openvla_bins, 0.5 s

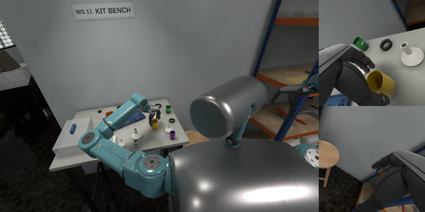R 586 5 682, 4 84 53, -7 -53 85, 96, tips 15 -12 123, 21 106 124, 4 106 125. L -29 95 896, 4 84 54, -52 48 -71, 64, tips 15 -7 124, 21 -86 125, 4 -86 125. Base. Camera 616, -4 -84 -53

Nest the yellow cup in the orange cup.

128 128 128 128 128 128 255 128 128 128 128 128 128 128 128 128 128 128 128 128 128 128 132 128 123 128 128 135 128 128 135 128 128 128 128
